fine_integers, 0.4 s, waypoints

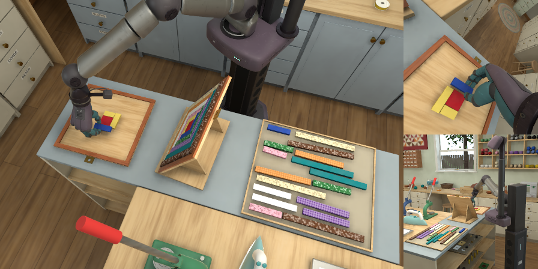R 704 -113 930, -26 -14 -96, 82 49 -29, 17, tips 15 30 124, 24 62 125, 6 61 125, -10 43 56, -22 42 51. Base. Camera 819 525 1894, -33 -31 -89, -70 72 1
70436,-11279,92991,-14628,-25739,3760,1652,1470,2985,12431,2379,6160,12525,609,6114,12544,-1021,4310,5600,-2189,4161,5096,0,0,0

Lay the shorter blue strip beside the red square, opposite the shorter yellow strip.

70373,-11207,91622,-14782,-25526,3715,164,1586,4113,12152,2330,5690,12342,584,5599,12341,-1056,4265,5560,-2149,4158,5090,-2,25,0
